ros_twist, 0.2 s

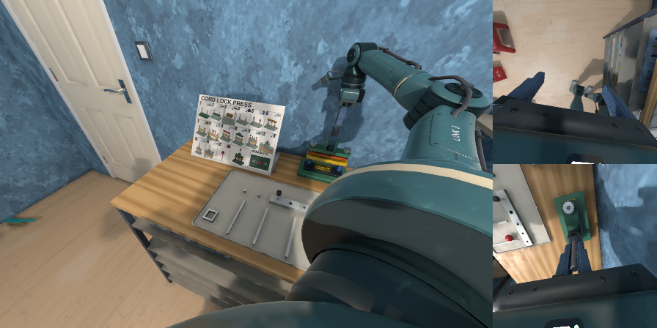R 322 -719 1075, 0 -1 -100, 44 -90 0, 10. L 365 301 1076, 17 3 -98, 17 -99 0, 110. Base. Head -42 38. Camera 93 -58 1357, 58 -53 -62, -67 -74 0

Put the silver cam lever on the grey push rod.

right_twist: {linear: {x: 0.002, y: -0.001, z: -0.030}, angular: {x: 0.00, y: 0.00, z: 0.00}}
right_gripper: {position: 0.000}
left_twist: {linear: {x: 0.000, y: 0.000, z: 0.000}, angular: {x: 0.00, y: 0.00, z: 0.00}}
left_gripper: {position: 0.110}
cmd_vel: {linear: {x: 0.000, y: 0.000}, angular: {z: 0.00}}
head: {pan: 0.00, tilt: 0.00}
